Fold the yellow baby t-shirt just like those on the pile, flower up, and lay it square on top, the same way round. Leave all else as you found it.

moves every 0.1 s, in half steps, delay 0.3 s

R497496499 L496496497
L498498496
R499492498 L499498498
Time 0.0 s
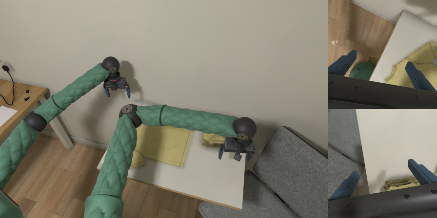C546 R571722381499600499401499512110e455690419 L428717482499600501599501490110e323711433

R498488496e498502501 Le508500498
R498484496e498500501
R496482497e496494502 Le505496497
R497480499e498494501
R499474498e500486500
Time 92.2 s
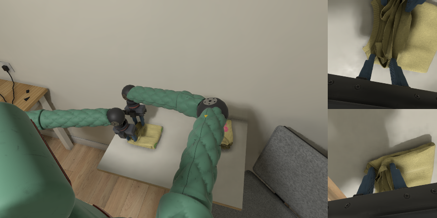C546 R457747455512598482594484471033e542653386 L448747429519598510595485472033e313686411

R491496500503500505500 L494496501503498505500
R491496500502500504507 L494496501502500504507
R494496501502500504500 L491496500502502504500
R494496501502500504508 L491496500502500504508
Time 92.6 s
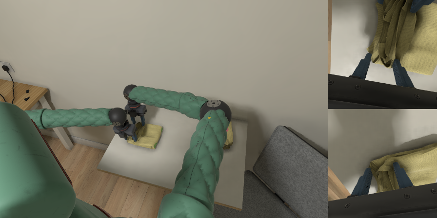C546 R455747455506599484595490471048e544654385 L447747429513599511596491472048e314686412

R493496499 L493498499
R493496499501500502500 L495498498499500503500
hold
L499496498
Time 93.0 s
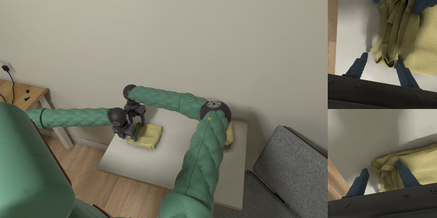C546 R453747456503599485595492471063e543655385 L445747430511599512596493472063e313685412

hold
hold
L501498497
R499502498 L501502497502500499500
R500506500499500498500 L500506500501500497500
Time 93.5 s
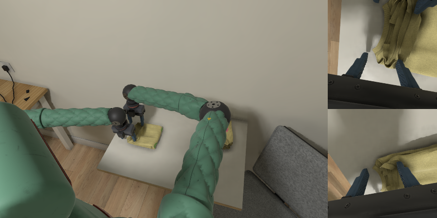C546 R452747456503599485595493471063e543655385 L444747430510599512596494472063e313685412

R500508500498500496500 L500508500498500496500
R499508498 L499508498498500496500
R499508498501500497500 L498508496500500496500
R501506497500500496500 L501508497
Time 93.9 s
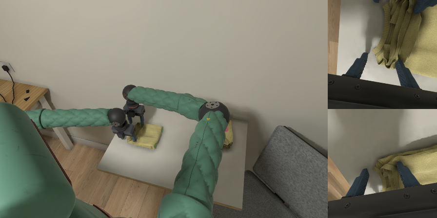C546 R452749456504599485595491471063e542656385 L444748430511599512596492472063e312685411

R501504497499500498500 L501506497
R502506499 L501506497
R502504499e483506506 L501504497
R501502497e483504506 L500502496
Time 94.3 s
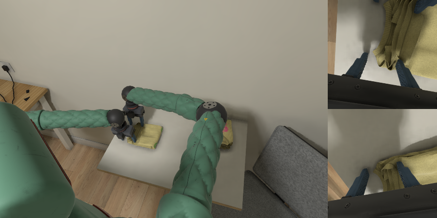C546 R452751456506599484595489471063e540657386 L444751430513598512596490472063e311686410

Re487512502
hold
hold
hold
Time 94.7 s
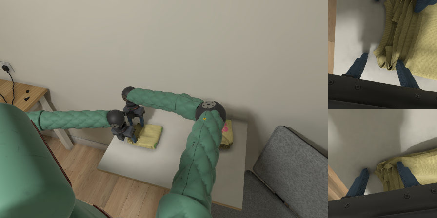C546 R452751456506599484595489471063e539656386 L444751430514598512596490472063e311686409

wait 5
R504500496505500497495 L504500498495502498495
R506500495508500494490 L507500496490502498490
R507500496510498493500 L509502496488502499500
R507500496510498493493 L509502496488502499491
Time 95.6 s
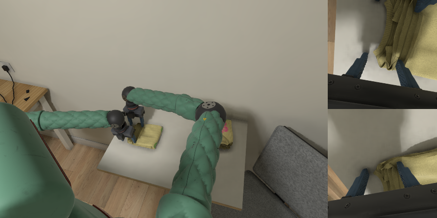C546 R452751456507599485595489470063e540656386 L444751430514599510595490472064e311686409

R509500496 L510500497492502497500
R509500496503500496495 L508500498496502497495
R509500496500500496500 L507502496498500496500
R505500497498500496495 L507502496500500496495
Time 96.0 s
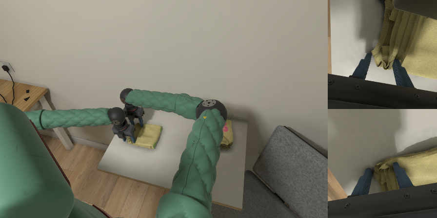C546 R453752456512599491595486471048e540654386 L445751429515599502595486472049e312687410

R507500496498500496500 L509502496500500496500
R507500496497500495495 L509502496499500494494
R509500496499500494500 L511502495498500492500
R506500495499500494495 L509502496498500492495
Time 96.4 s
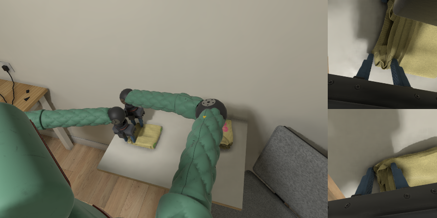C546 R455751456515598491594483471038e539653387 L446751429517599501595484472039e312687410

R508500494498500492500 L511504495498500492500
R506500495497500490495 L509504496497500490495
R509500496496500488500 L511504495496500487500e490502494
R507500496496500488495e469500509 L508504494496500487494
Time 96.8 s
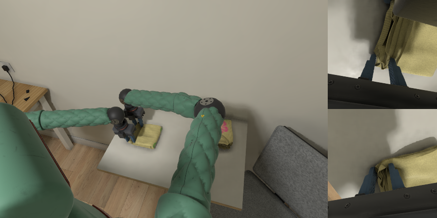C546 R456751455520597489593478471029e538652387 L447751429522598500594479472030e311687409

R509502496496500488500e467500510 L510504493497500486500
R509502496496500488494 L511502495497500486494
R511502495 L513502494
R511500495498500496495 L511502495498500496495
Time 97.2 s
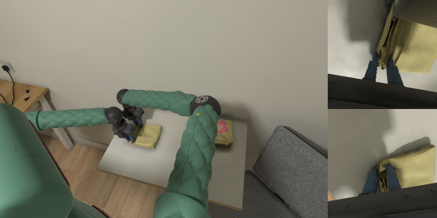C546 R457751455528595487591469472020e533650389 L448751429530595498592471473020e308686407

R511500495 L511502495
R507500496 L508500494
L504500496
hold
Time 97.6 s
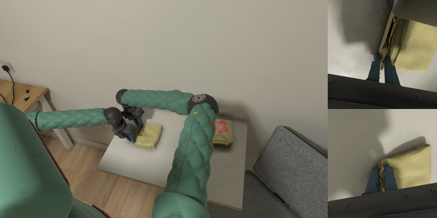C546 R458751454532594485590465472011e532650389 L450751428534594496590466473011e308687407

R503502496501500502496 L500500496500502500496
L500500496500500500504
hold
hold
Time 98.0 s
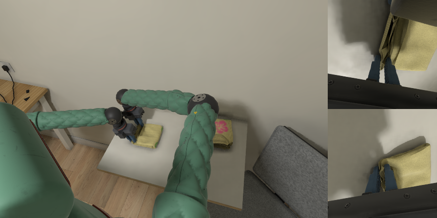C546 R459751455532594485590465472009e532649389 L450751428534594496590466473008e308687407

L501502497501502502490
R503502496500500500495
R503502496502500499495
R501504497
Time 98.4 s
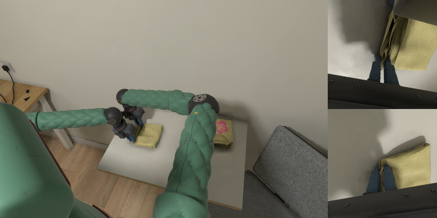C546 R459751454531594485590466472009e533649389 L450751428534594496590466473008e308687407

hold
hold
hold
hold
hold
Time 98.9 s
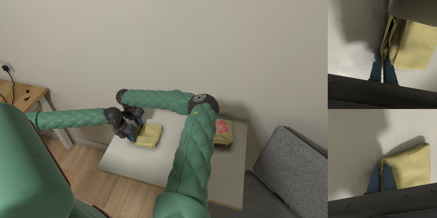C546 R459751454532594486590465472007e532649389 L450750428534594496590466472006e308687407

hold
R503498496499502503500 L501496497499498503500
R503490496498502505500 L503486496498498505500
R505482497499500507500 L504478496501498506500
R507472496501500506500 L508472494503498505500
R508464494499502507500 L507466492504498504500
R510462493499502507500 L508462494504500504500
R512460492499500507500e514488497 L511460495505500506500
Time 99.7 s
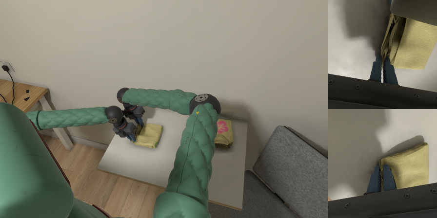C546 R459748455529595485591468472007e536648388 L451748428531595497591469474006e310686408

R514458493499500507500 L514458493505500506500e526494521
R517456494499502507500 L516456492505498506500e526490521
R516458492500502509500 L519456493505498506500
R520460490498502510500 L520460490505500506500
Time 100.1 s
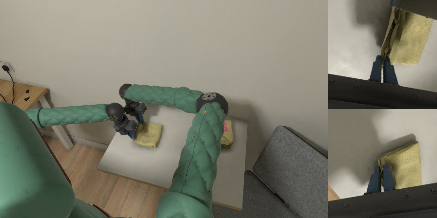C546 R461741454524596484592473472007e542644387 L453740427528596501593474473006e313685412

R522456491498502510500 L521456492507500505500
R522456491497500508500 L522456491508498507500
R522456491497500508500 L524458490506500508500
R525456492500502509500 L527458491504500507500
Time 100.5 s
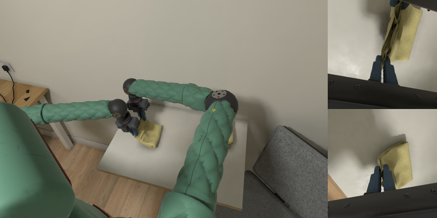C546 R465732452517597483593479471007e550640384 L457731426523597505594479473006e319683416

R524458490502500508500 L527458491504500507500
R526456489504500507500 L529458490504500509500
R526458489502500508500 L528460488503500510500
R529460490502500508500e528488484 L528462488502500508500
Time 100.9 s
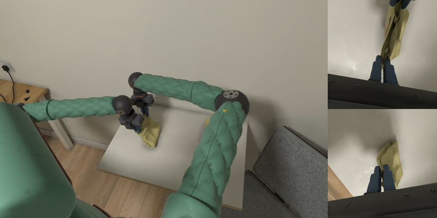C546 R470723451511598482594484471007e558637380 L462723425519598509595484473006e328681421

R526464489502500508500 L526464489502500508500
R526466489502500508500 L526466489504500507500
R526470489502500508500 L525470488504500507500e544488521
R526472489504500507500 L524472490501500506500
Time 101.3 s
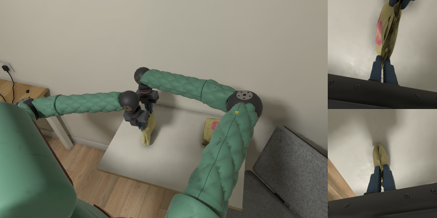C546 R476715449506599484595490471007e566633375 L468715423512599510596491472006e338679426

R527474491503502505500 L524474490501500506500
R525478492501502506500 L522478491501500506500
R522482491501500506500 L521482492503500505500
R520486490 L521484492503500505500
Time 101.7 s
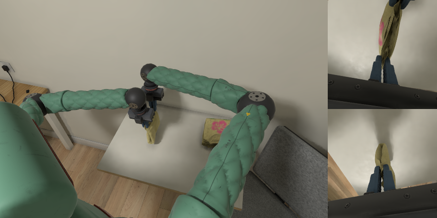C546 R481709448500599486595496470007e574632370 L473709421508599512596496472006e347677430

R514488493502500504500 L516486492
R509492496 L510490493501500502500
hold
L501498497
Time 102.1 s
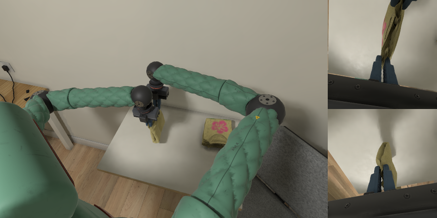C546 R486706446497599487595499470007e578632367 L477706420504599513596500472006e354675433

hold
hold
hold
R501496497501500502500
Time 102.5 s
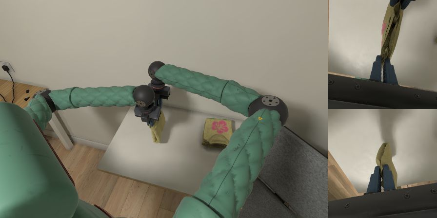C546 R486706446496599487595500470007e578632366 L478705420504599513596500472006e354675433

hold
hold
hold
hold
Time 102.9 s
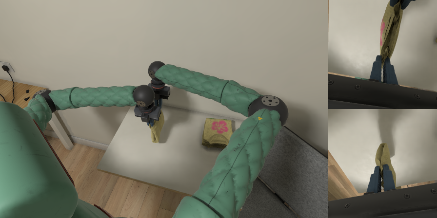C546 R486706446496599487595500470007e579632366 L478705420504599513596500472006e354675433

hold
hold
hold
hold
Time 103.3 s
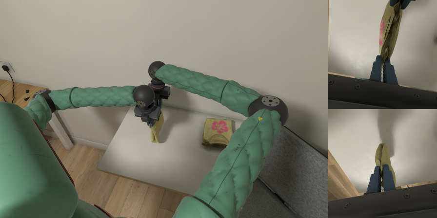C546 R486706446496599487595500470007e579632366 L478705420504599513596500472006e354675433

hold
hold
hold
hold
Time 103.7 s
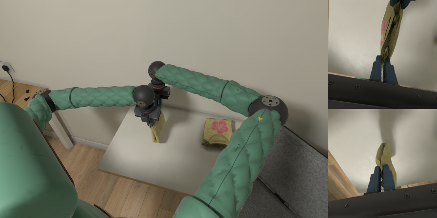C546 R486706446496599487595500470007e579632366 L478705420504599513596500472006e354675433

hold
hold
hold
hold
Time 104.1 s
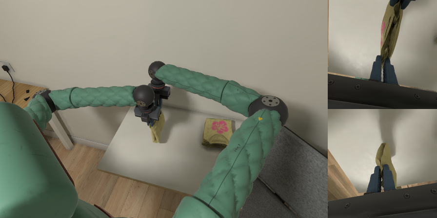C546 R486706446496599487595500470007e579632366 L478705420504599513596500472006e354675433

hold
hold
hold
hold
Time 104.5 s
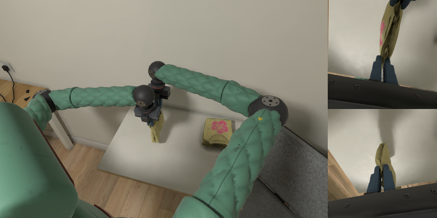C546 R486706446496599487595500470007e579632366 L478705420504599513596500472006e354675433

hold
hold
hold
R506494495500504500500e498500501 L505496497501504502500
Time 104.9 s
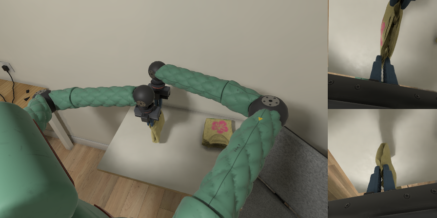C546 R486706446496599487595500470007e579632366 L478705420504599513596500472006e354675433

R513492494500506500500 L508494498501508502500
R517490494501508502500 L511492499503510501500
R521490494501512502500 L513492498503510501500
R525490492501514502500 L514490497501512502500
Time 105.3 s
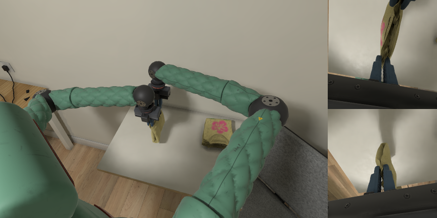C546 R487705446496599487595500468007e579631366 L479705420504599513595501470006e355675433

R527490491501514502500 L516488496501514502500
R529490490501514502500 L518488496501514502500
R532488488501516502500 L518488496501516502500
R534488488501516502500 L519488497501516502500
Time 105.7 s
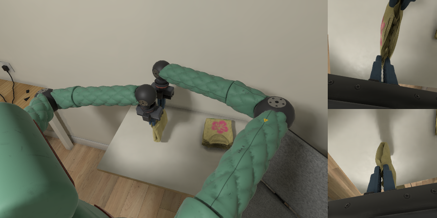C546 R492704445494599488592501461007e584631362 L481704420504599514593501462006e358674434

R535486489501516502500e520500481 L521488498501518502500
R538486490501518502500e522500478 L522486500502518504500
R538486490502520504500e521500479 L522486500504518503500
R542488490502522504500e523506475 L524488499504520503500
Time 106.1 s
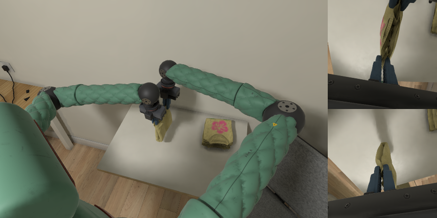C546 R499702443492599489587502450007e590630357 L485702420504599514587503452006e362672435

R542484490502522504500 L526484503502522504500
R543484492504520503500 L529484504502522504500
R545488491504522503500 L529488504504522503500
R546488493504522503500 L529490505504522503500e532482506
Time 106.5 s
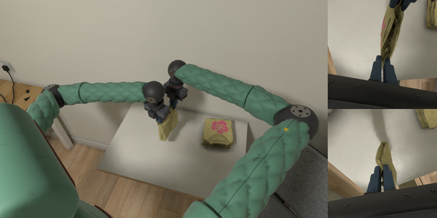C546 R507700442488599492578504438007e596629350 L490699421504599515580505440006e368669437

R546488493504522503500 L532490506504522503500
R546488493504522503500 L533488508504524503500
R547490492504524504500e522506469 L534488510504524503500
R551490495504524504500e523504466 L535488512506524504500
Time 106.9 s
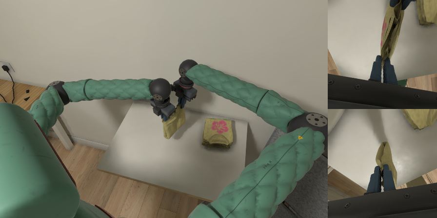C546 R517698440485599497567508427007e603629341 L497698422504599516569509428006e374665438

R549492496504524504500 L536490514506522504500
R547492497506524504500 L537492515506524504500
R548494498505524502500 L537494520505524502500
R549494500505524502500 L537494522505524502500
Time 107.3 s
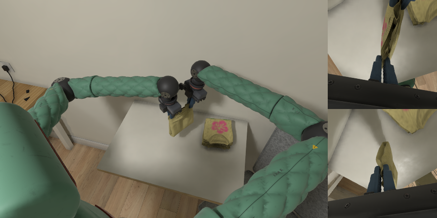C546 R528696439482598502554512416007e609629332 L505696425504598518555513417006e381662440

R547496501505524502500 L538496523507522501500
R546498502508522503500e512506479 L538496523508522503500
R544498503508522503500 L537496522508524503500
R545498505507522501500 L538498523507522501500
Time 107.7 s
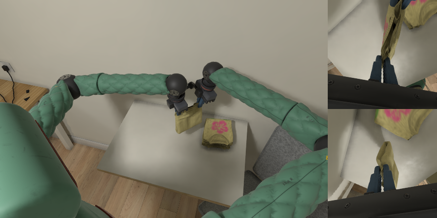C546 R539695439481598510538516409007e614630324 L514695429506598521539517410006e388659440

R546500506507522501500 L539500525507522501500
R543500510507522501500 L541500529507522501500
R543500510507522501500 L539500530509522500500
R541500511509520500500 L539502530509520500500
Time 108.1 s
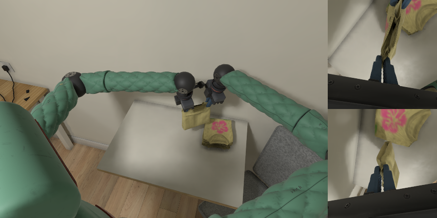C546 R549696441482597518522522405007e617630317 L522695435507597525524523406006e395656440

R541500511509520500500 L539502530509520500500
R541500511509520500500e501506497 L539502530508518498500
R539502512509518500500 L537502526508518498500e536496496
R538502510507518501500 L537502526506518499500e538492495
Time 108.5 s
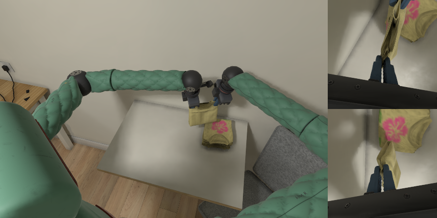C546 R559697443484595526507527404007e619632313 L532696441511595529509528404006e401654440

R537500511506516499500 L536500527506516499500
R534502510506514499500 L532506524508514498500
R532502511508514498500 L531504522508514498500
R530502512508514498500 L531502522506514499500
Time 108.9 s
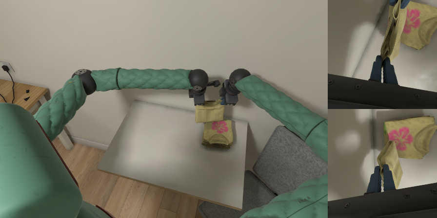C546 R568698446488594533494533406007e621631310 L541698448515594532496533406006e407652439

R526502512506512499500 L530502521506512499500
R525502510506510499500 L527502518506510499500
R522500509506508499500 L523502515506506499500
R521500510 L521502514505504497500
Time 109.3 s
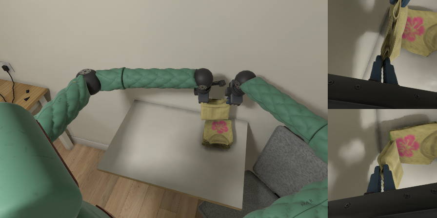C546 R576699449492592539486537408007e621633308 L548699453519592535487537408006e412652438

R519500511504502498500 L517502512504502498500
R516500510504500498500 L514500511504502498500
R512500505504500498500 L512500507
R505498502 L506498504503500501500
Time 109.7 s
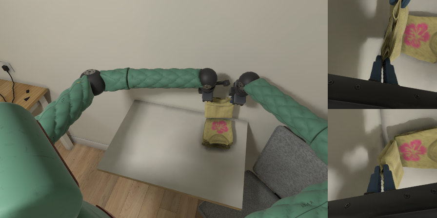C546 R581700451494591542482540410007e621634307 L554700457521590537484541410006e415652437

R500496500
hold
hold
hold
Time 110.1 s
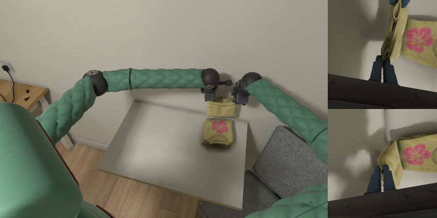C546 R584701453494590543483542411007e621634307 L556701458521590539484542411006e418652436

hold
R496496500 L496496500
hold
L495496498
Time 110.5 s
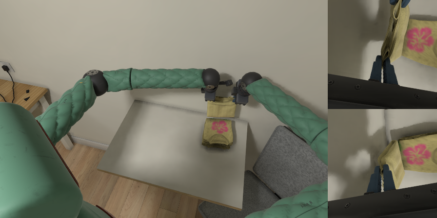C546 R584701453495590543483542411007e621634307 L556701458521590539484542411006e418652436

hold
hold
hold
hold
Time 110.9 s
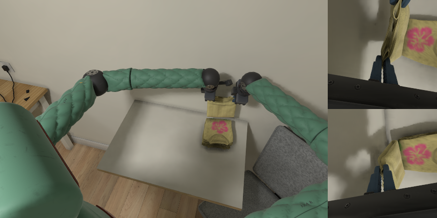C546 R583701453495590543483542411007e621634307 L556701458521590539484542411006e417652437

hold
hold
R499502503 L499502503501500497500
R500508504 L500506504501502497500
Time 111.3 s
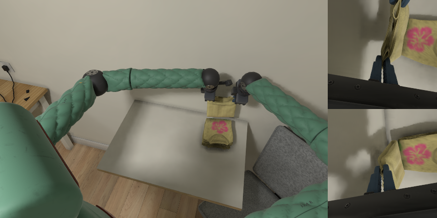C546 R583701453495590543483542411007e621634307 L556701458521590539484542411006e417652437

R498514505 L500512504
R497516504503502501500 L499516503502500499500
R497516499 L497518499
R497514495503500501500 L497514495504500498500e509510496
R495510489504500498500e496508511 L497508490
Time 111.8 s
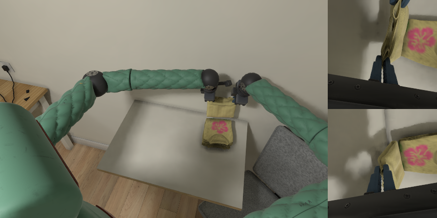C546 R584704454494590544482542411007e621636308 L556703460522589539484543411006e417654436

R494506487504500498500 L495504489504502500500
R495504485 L494504487
R495504485504502500500 L495504485504500498500
R494506483 L496508482504500498500
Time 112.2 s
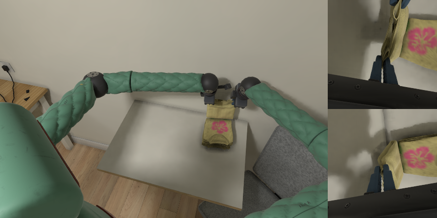C546 R583707453495589545483544412007e622637307 L556707458523588541485545412006e417656436

R494506483504500500500 L494508483504500500500
R494506483504500500500 L494506483504500500500
R495506480506500499500 L493506481504500500500
R494508479 L492508479506500499500
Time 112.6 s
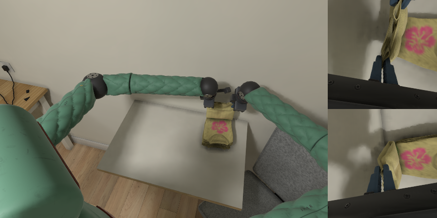C546 R583709450495588548482546413007e623638303 L556709455523587543485547413006e416657436

R492510479504500498500 L494510479
R493510481506500499500 L494512479505502497500
R494510479506500499500 L494512479506502499500e511506495
R493510477506500499500 L493512477506500499500
